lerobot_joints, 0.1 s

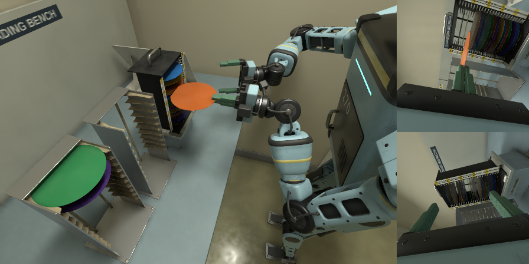R joints 75 55 -87 131 -27 -55 5, 505 -141 260, 93 37 0, 0 -1 -100, 110. L joints 32 1 -43 129 -43 -71 -55, 481 55 309, 100 0 0, 0 0 -100, 0. Torso joints 499. Base. Camera 361 543 694, 24 -64 -73, -95 -31 -4
{"right_j1.pos": 75.3, "right_j2.pos": 55.2, "right_j3.pos": -87.0, "right_j4.pos": 130.9, "right_j5.pos": -27.1, "right_j6.pos": -54.7, "right_j7.pos": 5.0, "right_grip.pos": 100, "left_j1.pos": 32.1, "left_j2.pos": 0.6, "left_j3.pos": -43.4, "left_j4.pos": 129.2, "left_j5.pos": -42.5, "left_j6.pos": -71.4, "left_j7.pos": -55.4, "left_grip.pos": 0, "t1.pos": 499.2, "forward.pos": 0.0, "left.pos": 0.0, "turn_left.pos": 0.0}

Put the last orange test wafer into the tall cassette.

{"right_j1.pos": 75.3, "right_j2.pos": 55.2, "right_j3.pos": -87.0, "right_j4.pos": 130.9, "right_j5.pos": -27.0, "right_j6.pos": -54.6, "right_j7.pos": 5.0, "right_grip.pos": 100, "left_j1.pos": 33.8, "left_j2.pos": -5.5, "left_j3.pos": -47.1, "left_j4.pos": 122.1, "left_j5.pos": -47.7, "left_j6.pos": -71.1, "left_j7.pos": -53.3, "left_grip.pos": 0, "t1.pos": 499.2, "forward.pos": 0.0, "left.pos": 0.0, "turn_left.pos": 0.0}
